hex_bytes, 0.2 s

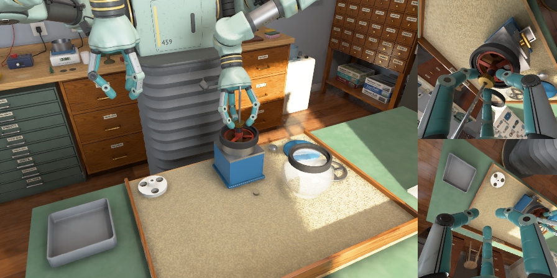R -186 256 594, 0 100 0, 92 0 38, 36, tips 0 -26 147, 22 13 147, -22 13 147. L 70 424 734, 10 88 -45, -18 47 87, 38, tips 0 27 146, 23 -13 147, -24 -14 146. Base. Camera 1393, -2 55 84, 100 3 0

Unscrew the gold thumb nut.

8008077FF800800800BF18008008008008008008008008007F580D7F77FD8E69BCBA7800800800800800800800800800800800800
